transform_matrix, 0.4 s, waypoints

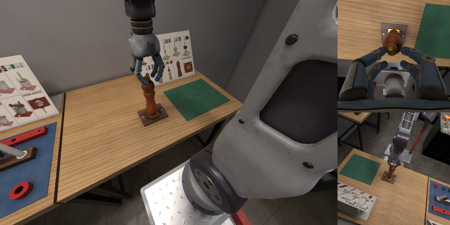R 677 34 240, 0 1 -100, 11 -99 -1, 31, tips 19 -23 147, 18 23 147, -18 23 147, -18 -23 147. Camera 299 153 483, 57 -31 -76, -48 -88 0
matrix: 0.994 0.107 -0.003 0.677 0.107 -0.994 0.011 0.034 -0.001 -0.011 -1.000 0.240; gripper: 0.031; thumb: 0.019 -0.023 0.147; index: 0.018 0.023 0.147; middle: -0.018 0.023 0.147; ring: -0.018 -0.023 0.147

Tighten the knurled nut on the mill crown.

matrix: 0.939 0.344 -0.001 0.678 0.344 -0.939 0.002 0.033 0.000 -0.002 -1.000 0.236; gripper: 0.039; thumb: 0.019 -0.027 0.147; index: 0.018 0.027 0.147; middle: -0.018 0.027 0.147; ring: -0.018 -0.027 0.147
